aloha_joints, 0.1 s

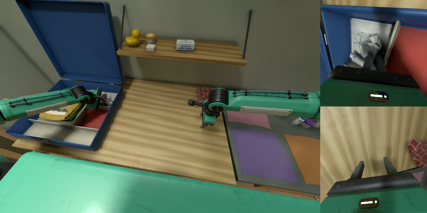R joints 88 43 -107 121 69 -74 -7, 495 -163 102, 17 -1 -99, 99 0 17, 60. L joints 62 75 -88 104 54 -43 -46, 581 472 35, 49 0 -87, -87 0 -49, 15. Torso joints 643. Base. Head 9 52. Camera 129 13 648, 61 9 -79, 15 -99 0
[1.081, 1.316, -1.543, 1.816, 0.951, -0.754, -0.805, 0.13, 1.538, 0.755, -1.870, 2.120, 1.200, -1.290, -0.129, 0.55, 0.643, 0.000, 0.000, 0.000, 0.152, 0.899]

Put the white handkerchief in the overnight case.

[1.088, 1.314, -1.541, 1.812, 0.972, -0.765, -0.820, 0.20, 1.538, 0.755, -1.869, 2.121, 1.199, -1.290, -0.128, 0.55, 0.643, 0.000, 0.000, 0.000, 0.149, 0.899]
